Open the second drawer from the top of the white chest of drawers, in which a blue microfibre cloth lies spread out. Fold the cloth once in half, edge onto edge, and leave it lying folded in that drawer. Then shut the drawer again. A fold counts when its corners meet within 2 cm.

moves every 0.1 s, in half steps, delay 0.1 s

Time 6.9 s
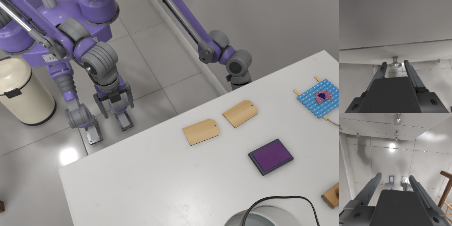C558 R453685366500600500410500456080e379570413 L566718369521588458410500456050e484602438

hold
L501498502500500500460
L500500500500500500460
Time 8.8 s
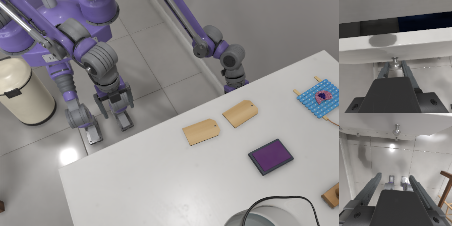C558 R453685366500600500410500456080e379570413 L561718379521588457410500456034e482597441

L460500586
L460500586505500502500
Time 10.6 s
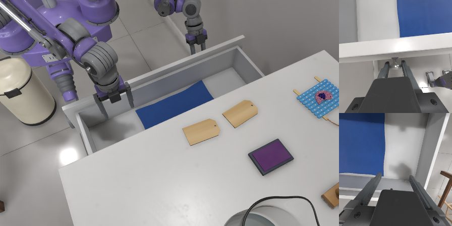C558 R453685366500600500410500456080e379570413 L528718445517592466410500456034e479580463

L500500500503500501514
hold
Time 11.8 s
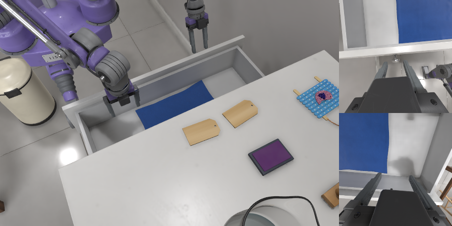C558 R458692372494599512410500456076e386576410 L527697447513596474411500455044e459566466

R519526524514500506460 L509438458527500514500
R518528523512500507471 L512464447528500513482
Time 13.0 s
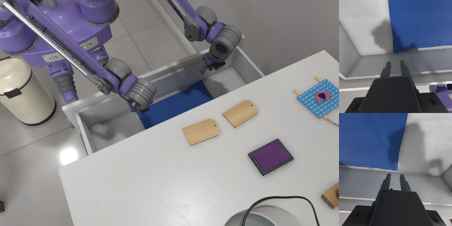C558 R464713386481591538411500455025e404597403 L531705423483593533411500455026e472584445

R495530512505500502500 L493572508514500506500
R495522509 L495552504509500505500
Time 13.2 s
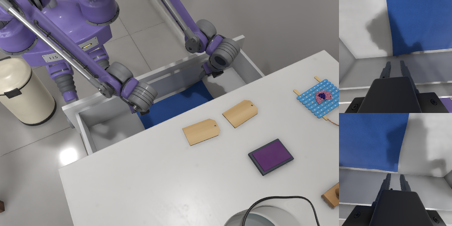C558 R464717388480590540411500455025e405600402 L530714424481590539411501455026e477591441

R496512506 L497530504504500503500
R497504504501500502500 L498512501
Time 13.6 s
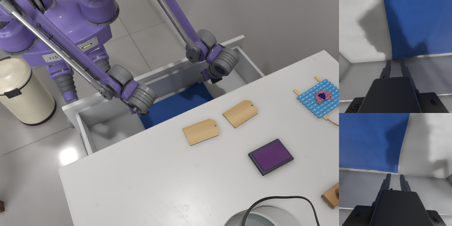C558 R463719389480589540410500455025e406602402 L530719425480589541411500455026e480598438

R501502502 L499502503
R495514509 L495512509
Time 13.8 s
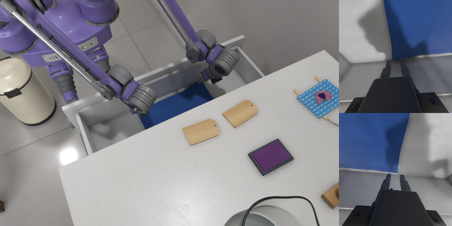C558 R463719389479589541410499455025e406602402 L530719424480589541411500455026e480598438

R491528518 L494526516
R490532520 L493532517
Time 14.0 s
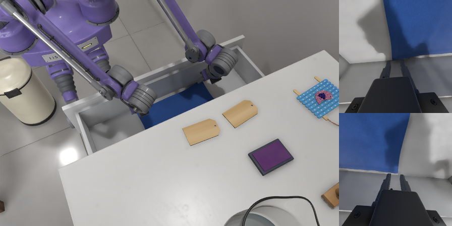C558 R462721390479589541410499455025e406603402 L529721426480589541411500455026e480598438

R493530517 L494532514
R495524512 L495524509
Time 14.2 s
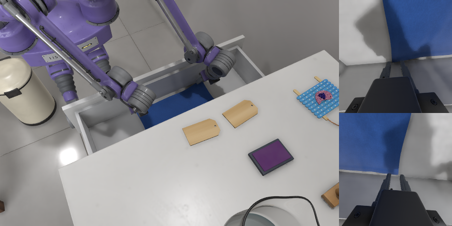C558 R461725393479589541410499455025e407604402 L528725428480589541411500455026e481599438

R498518505 L498516505
L499508503
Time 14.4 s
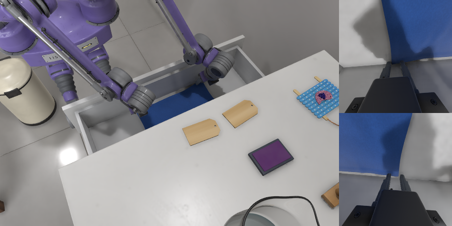C558 R461727394479589541410499455025e408605402 L528727428480589541411500455026e482601438

R500502500
hold
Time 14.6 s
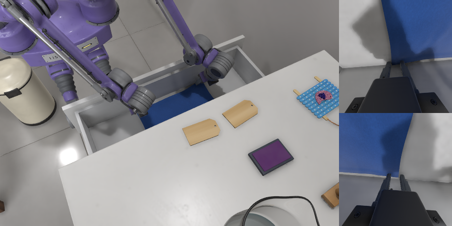C558 R461728394479589541410500455025e408606402 L528728429480589541411500455026e482602438

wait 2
R500502500 L500502500
L500504500
R500504500
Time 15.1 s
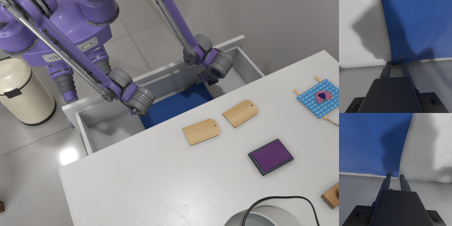C558 R461728394479589541410500455025e408606402 L528728429479589541411500455026e482602438

hold
L500504500
hold
L500504500
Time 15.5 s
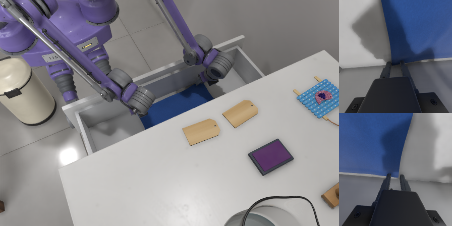C558 R461728394479589541410500455025e408606402 L528728429479589541411500455026e483602438

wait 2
R500504500500500500494 L500506500502500499490
R503504501 L497506499502500499490
R504504503500500500488 L496504497500500500490
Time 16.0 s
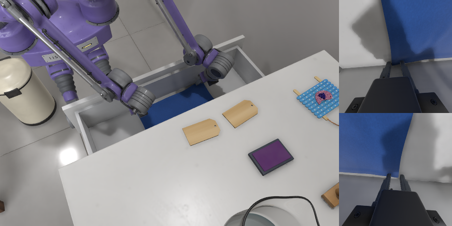C558 R461728394480589541410500455025e408606401 L528728429479589542411500455026e483602438

R504502503 L496504497500500500490
R504504503498500501493 L497506499
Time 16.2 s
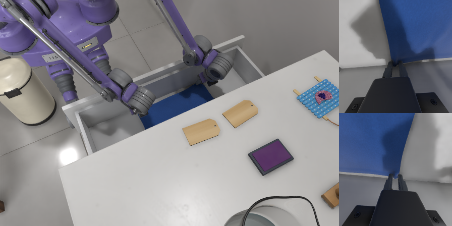C558 R461728394480589541410500455014e408606402 L527728428479589542411500455016e482602437

R505504502 L497504499499500498497
R505504502 L495504498499500498495
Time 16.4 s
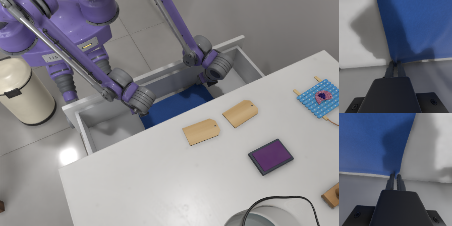C558 R462728394480589541410500455005e409606402 L527728428479588542411500455009e482602437

R505504502 L495506498
R505504502 L496504497
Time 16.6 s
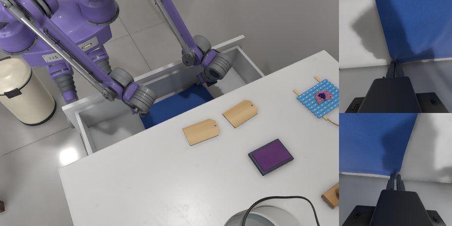C558 R462728394480589541410500455005e409607402 L526728428479589541411500455004e482602437

L497504499
hold
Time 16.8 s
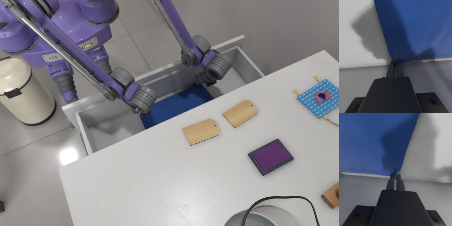C558 R463728395480589541411500455005e409607402 L526728427479589541411500455004e482602437

L500506500500500500490
hold
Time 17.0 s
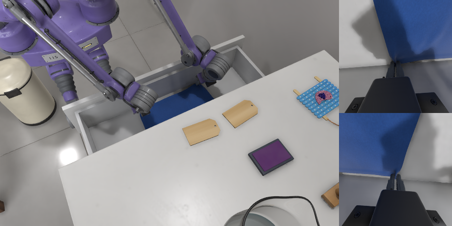C558 R463728395480589541411500455005e409607402 L526728427480589541411500455004e482601437

hold
hold
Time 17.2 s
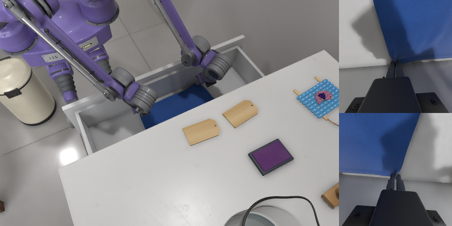C558 R463728395480589541411500455005e409607402 L526728427479589542411500455003e482602437

hold
hold
R500500500
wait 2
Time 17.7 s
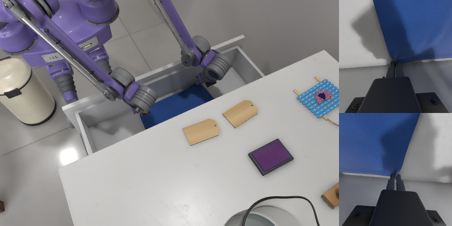C558 R463728395480589540411500455005e409607402 L526728427479589542411500455003e482602437

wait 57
R499502498500500500515
R494502496
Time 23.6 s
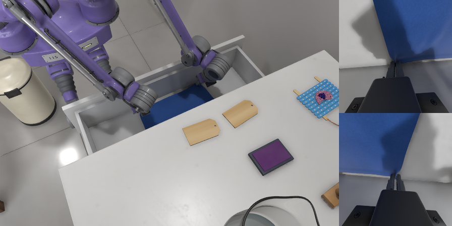C558 R463728395480589540410500455005e409607402 L526728427479589542411500455003e482602437

R491502495
hold
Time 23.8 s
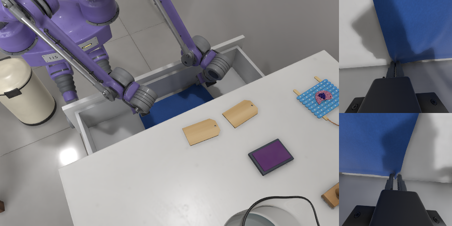C558 R462728394480589540410500455018e409606402 L526728427479589542411500455003e482602437

hold
hold
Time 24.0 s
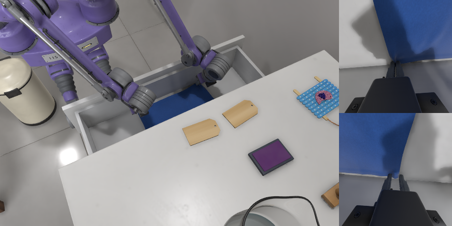C558 R462728394480589540410500455020e408606402 L526728427479589542411500455003e482602437

R500504500500500500490
R503504501
R505504502500500500490
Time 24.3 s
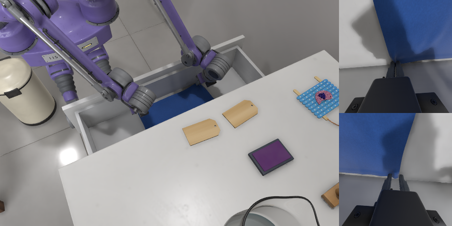C558 R462728394480589541410500455020e408606402 L526728427479589542411500455003e482602437

R506504504500500500495 L500506500
R506504504
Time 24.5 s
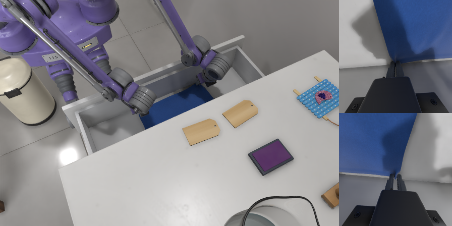C558 R462728394480589541410500456009e409606402 L526728427479589542411500455003e482602437

hold
R503504501
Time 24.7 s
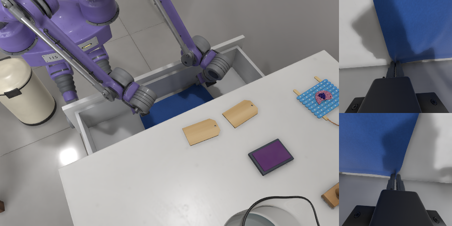C558 R463728394480589541410500456004e409607402 L526728427479589542411500455003e482602437

hold
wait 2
R502496499 L501498497
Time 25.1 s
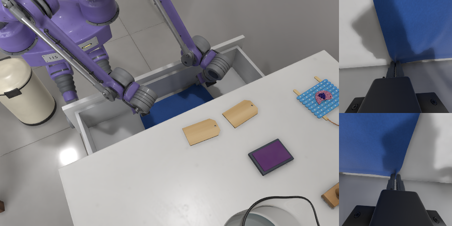C558 R463728395480589541410500455004e409607402 L526728427479589542411500455003e482602437

R502486499498500501500 L501488497497500499500
R502472499 L502472495
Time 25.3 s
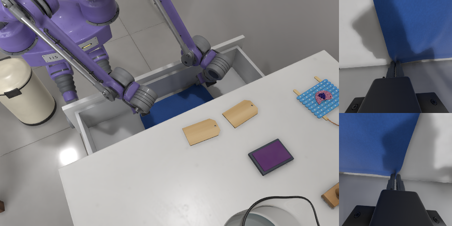C558 R463727394480589541410500456004e409606402 L526728427479589541411500455003e482601437

R502458499497500499500 L504458494497500499500
R503454496496500497500 L503452492496500497500
